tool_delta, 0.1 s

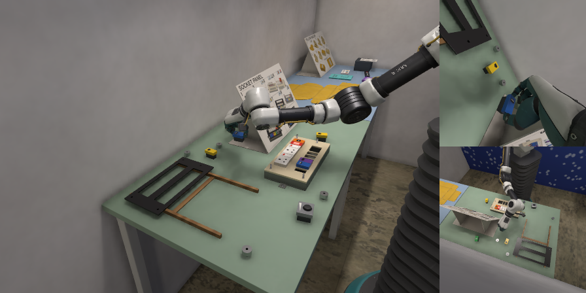R 52 500 1005, 20 89 42, -88 -2 48, 25, tips 15 19 124, 16 73 125, 6 45 63, -10 42 56, -22 42 51. Base. Camera 599, -2 48 87, 100 4 0

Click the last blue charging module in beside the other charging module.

R507458483498491501485t502530492i503471491m500500500r499501499l500500500 B500500500
